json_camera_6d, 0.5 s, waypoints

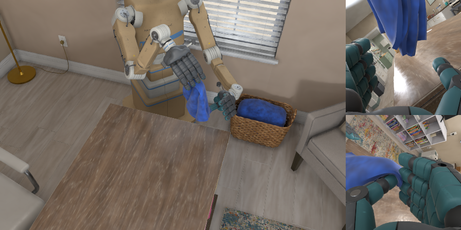R 95 -160 1510, 58 81 -3, 1 -5 -100, 0, tips 0 -25 177, 43 2 183, 14 2 183, -14 2 183, -43 1 183. L 217 -15 1746, -56 45 -70, -71 17 68, 118, tips 0 73 181, 43 -71 183, 14 -71 183, -14 -71 183, -43 -71 183. Camera 2145, 0 -68 -73
{"right": {"position": [0.095, -0.160, 1.510], "rotation": [0.815, -0.578, 0.039, 0.015, -0.046, -0.999], "gripper": 0.000, "thumb": [0.000, -0.025, 0.177], "index": [0.043, 0.002, 0.183], "middle": [0.014, 0.002, 0.183], "ring": [-0.014, 0.002, 0.183], "little": [-0.043, 0.001, 0.183]}, "left": {"position": [0.217, -0.015, 1.746], "rotation": [-0.426, -0.875, -0.230, -0.713, 0.168, 0.680], "gripper": 0.118, "thumb": [0.000, 0.073, 0.181], "index": [0.043, -0.071, 0.183], "middle": [0.014, -0.071, 0.183], "ring": [-0.014, -0.071, 0.183], "little": [-0.043, -0.071, 0.183]}}

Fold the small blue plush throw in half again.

{"right": {"position": [0.095, -0.160, 1.510], "rotation": [0.814, -0.579, 0.038, 0.014, -0.046, -0.999], "gripper": 0.000, "thumb": [0.000, -0.008, 0.171], "index": [0.043, -0.007, 0.179], "middle": [0.014, -0.007, 0.179], "ring": [-0.014, -0.007, 0.179], "little": [-0.043, -0.007, 0.179]}, "left": {"position": [0.216, -0.014, 1.745], "rotation": [-0.426, -0.875, -0.230, -0.713, 0.168, 0.680], "gripper": 0.119, "thumb": [0.000, 0.074, 0.180], "index": [0.043, -0.071, 0.183], "middle": [0.014, -0.071, 0.183], "ring": [-0.014, -0.071, 0.183], "little": [-0.043, -0.071, 0.183]}}
